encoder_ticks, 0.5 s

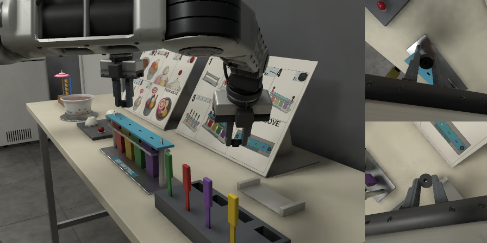R joints 96 48 -111 89 -74 48 -26, 536 -189 110, 23 39 -89, 86 -50 0, 24. L joints 98 44 -103 105 -87 81 96, 438 177 137, 1 1 -100, 58 -82 0, 25. Torso joints 406. Base. Camera 12 -776 374, 53 80 -27, 84 -55 -1
3145,2595,781,3065,1210,2599,1753,24,3168,2545,872,3243,1062,2971,3135,25,406,0,0,2048

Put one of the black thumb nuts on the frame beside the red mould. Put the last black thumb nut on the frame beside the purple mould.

3098,2645,888,3174,1388,2738,1367,0,3173,2588,866,3327,1052,2974,3221,0,407,0,0,2048
